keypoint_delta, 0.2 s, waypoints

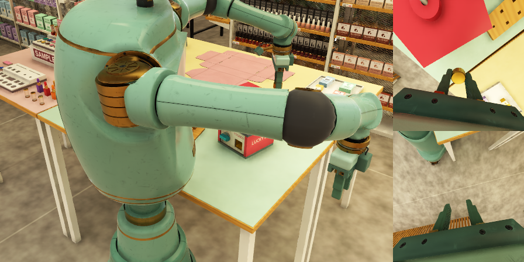R 343 608 735, 0 100 0, 65 0 76, 37. L 299 609 1339, 1 100 1, 5 -1 100, 31. Base. Camera 831, 0 52 85, 100 0 0

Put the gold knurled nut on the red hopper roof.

R500500500500500500500500500 L463475478487501487510501510
